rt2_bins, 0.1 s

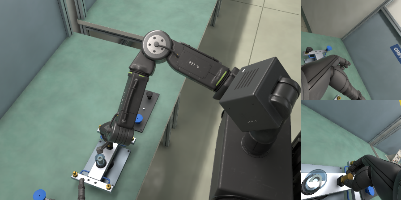R 502 -106 927, 0 0 -100, 72 -69 0, 11, tips 12 27 104, 20 50 105, 5 51 105, -9 36 47, -18 35 42. L 502 180 1135, 63 -77 -6, -69 -60 41, 81, tips 13 10 103, 18 -89 104, 3 -89 105, -11 -90 102, -24 -88 86. Base. Camera 219 430 1942, 14 -59 -79, -97 -24 1

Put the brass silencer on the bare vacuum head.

0 128 128 128 128 128 128 255 127 124 130 128 130 129 128 130 129 128 128 128 128 128 128 128 128 128 128 128 128 0 128 128 128 128 128 128 128 128 128 128 128 128 128 128 128 128 128 128
